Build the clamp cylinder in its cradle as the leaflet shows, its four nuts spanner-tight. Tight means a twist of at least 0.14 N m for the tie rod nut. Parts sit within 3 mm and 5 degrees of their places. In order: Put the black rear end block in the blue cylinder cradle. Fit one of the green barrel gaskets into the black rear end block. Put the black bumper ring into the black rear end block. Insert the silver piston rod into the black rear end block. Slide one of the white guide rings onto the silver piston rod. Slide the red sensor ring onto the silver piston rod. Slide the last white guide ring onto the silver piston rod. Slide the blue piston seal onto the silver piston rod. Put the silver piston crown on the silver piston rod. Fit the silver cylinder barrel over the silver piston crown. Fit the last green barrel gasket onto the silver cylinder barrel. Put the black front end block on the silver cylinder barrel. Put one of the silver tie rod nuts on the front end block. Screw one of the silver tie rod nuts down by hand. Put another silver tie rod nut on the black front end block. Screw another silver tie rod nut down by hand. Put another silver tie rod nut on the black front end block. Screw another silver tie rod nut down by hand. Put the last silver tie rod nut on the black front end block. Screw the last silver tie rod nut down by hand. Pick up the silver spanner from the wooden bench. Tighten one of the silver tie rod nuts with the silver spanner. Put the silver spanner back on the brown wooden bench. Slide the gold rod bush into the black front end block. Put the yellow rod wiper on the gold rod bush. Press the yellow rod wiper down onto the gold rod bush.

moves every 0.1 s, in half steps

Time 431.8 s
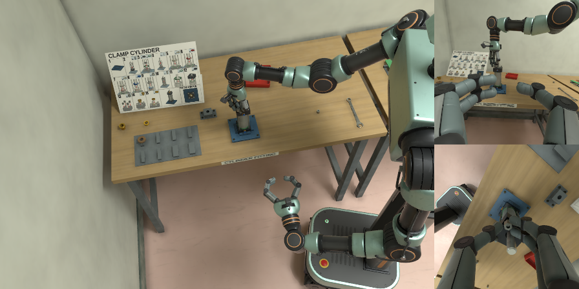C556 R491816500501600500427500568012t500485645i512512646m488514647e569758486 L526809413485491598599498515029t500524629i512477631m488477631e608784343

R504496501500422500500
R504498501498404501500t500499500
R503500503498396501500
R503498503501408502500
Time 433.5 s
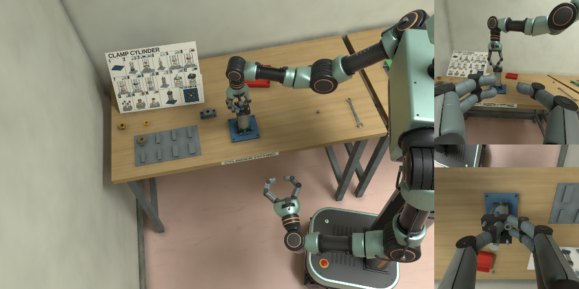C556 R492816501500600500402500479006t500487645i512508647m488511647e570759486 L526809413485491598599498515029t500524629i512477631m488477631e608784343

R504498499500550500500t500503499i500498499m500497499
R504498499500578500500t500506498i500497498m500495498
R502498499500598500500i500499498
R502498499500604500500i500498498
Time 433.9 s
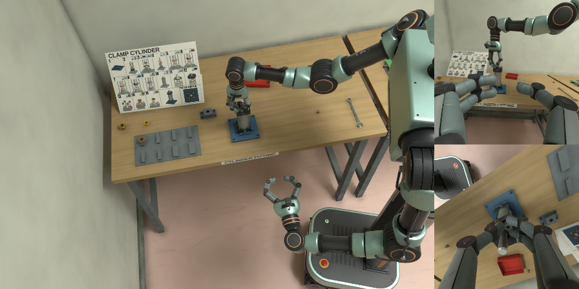C556 R491817500500600500407500536004t500488645i512508646m488511647e569759486 L526809413485491598599498515029t500524629i512477631m488477631e608784343

R502496499500592500500t500505498i500497498m500494498
R502496499500564500500t500506498i500496499
R503496501500540500500t500505498i500497499
hold
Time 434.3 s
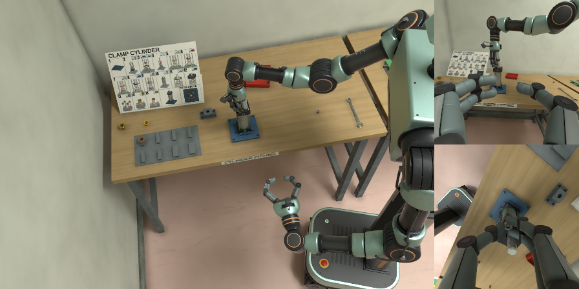C556 R490817500500600500430500571003t500488645i512507646m488510647e569759486 L526809413485491598599498515029t500524629i512477631m488477631e608784343

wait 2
Rt500503499i500499499m500497499
Rt500501500i500499500m500500501
Rt500498500i500502500m500502500
R504498501t500497500i500503500m500503500
Rt500496500i500504500m500503500
Rt500498500m500503500
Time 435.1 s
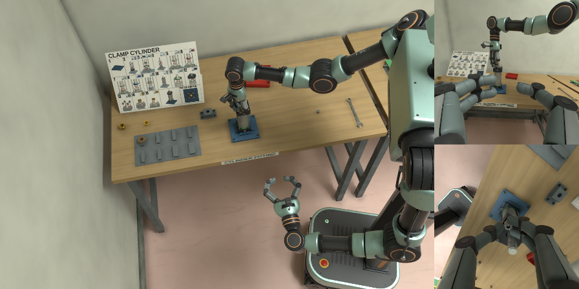C556 R491816500500600500430500571009t500485645i512509646m488513647e569759486 L526809413485491598599498515029t500524629i512477631m488477631e608784343

Ri500503500
hold
R503498501500492500500
R503498501500478500500i500501500
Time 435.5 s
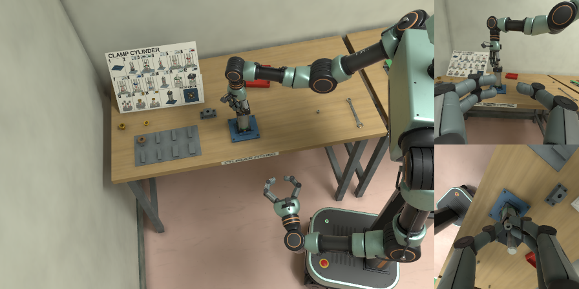C556 R491816500500600500427500568012t500485645i512512646m488515647e569759486 L526809413485491598599498515029t500524629i512477631m488477631e608784343

R504498501500452500500
R504498501500420500500
R504498501500400500500i500499500
R503498501498398501500i500499500
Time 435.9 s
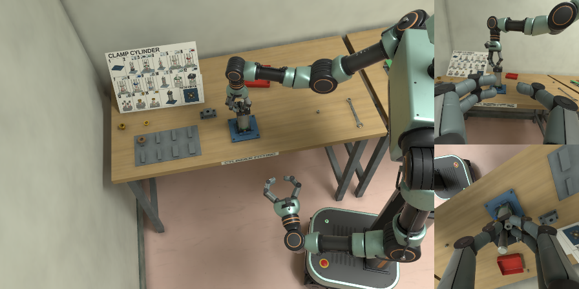C556 R492817500500600500401500516012t500485645i512512646m488515647e569759486 L526809413485491598599498515029t500524629i512477631m488477631e608784343

R502498499498410501500i500502501
R501498502500434500500
R503498501500462500500i500502500
R502496499
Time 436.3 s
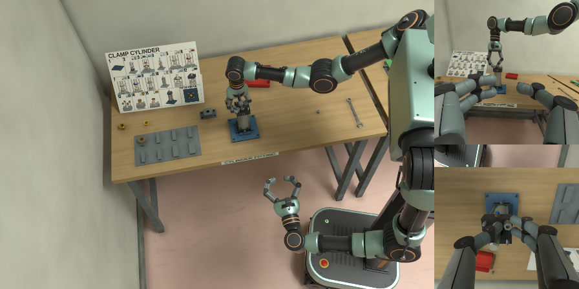C556 R492817501501600500403500475013t500485645i512514647m488515647e569759486 L526809413485491598599498515029t500524629i512477631m488477631e608784343

Rt500499500i500501500
hold
Rt500505500i500496500m500494499
Rt500505500i500495500m500494500
Ri500495500
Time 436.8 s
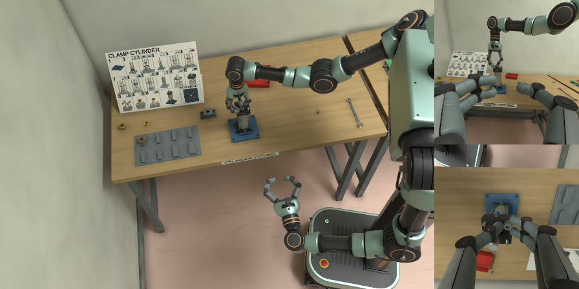C556 R492816501501600500403500475010t500486645i512513647m488512647e569759486 L526809413485491598599498515029t500524629i512477631m488477631e608784343

Rt500499500i500495500m500495500
Rt500499500i500495500m500500499
Ri500495500
R504500501500508500500t500504499i500499500m500497499
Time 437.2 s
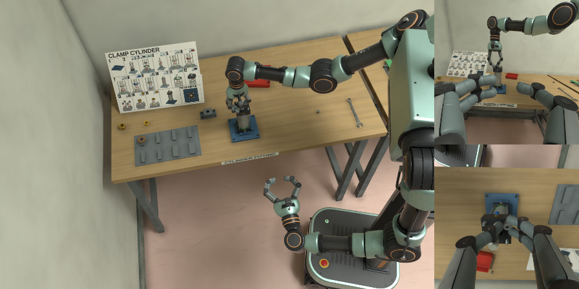C556 R492816501501600500403500475006t500486646i512508647m488510647e569759486 L526809413485491598599498515029t500524629i512477631m488477631e608784343

R504498501501522502500t500507497i500499498m500493498
R504498501501548502500t500508497i500498498
R502498499500578500500i500497498
R501498497500598500500m500493498
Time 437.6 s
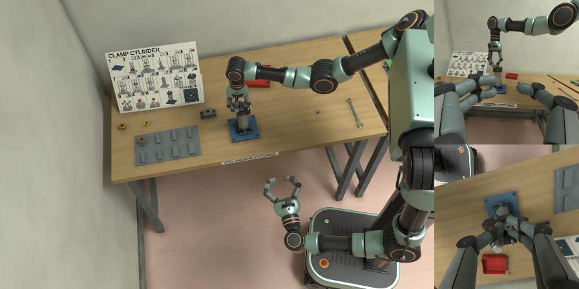C556 R492817500500600500400500509003t500488645i512508646m488509647e570759486 L526809413485491598599498515029t500524629i512477631m488477631e608784343

R501498497500604500500i500496499
R502498499500590500500t500507497i500496498m500493497
R502498499500564500500t500508497i500496498m500492497
R502498499500538500500t500504498i500498499m500496498
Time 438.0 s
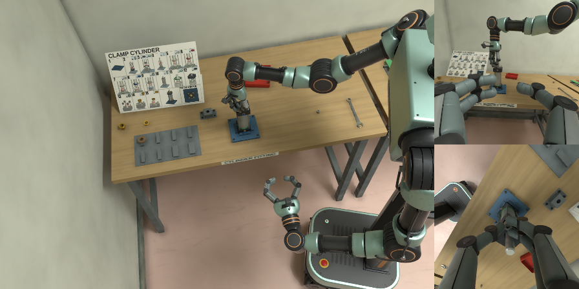C556 R490817500500600500425500566002t500488645i512506646m488508647e569759486 L526809413485491598599498515029t500524629i512477631m488477631e608784343

R502498499500516500500t500499500i500501500m500501500
Rt500498500i500502500m500502500
Rt500497500i500504500m500503500
Rt500496500i500505500m500504500
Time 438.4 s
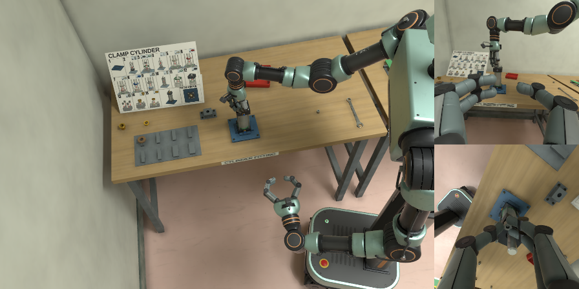C556 R490817500500600500430500571005t500487645i512508646m488510647e569758486 L526809413485491598599498515029t500524629i512477631m488477631e608784343

Rt500497500
Rt500499500
Rt500501500i500503501m500503500
R504498501500492500500t500501500i500503501m500502500
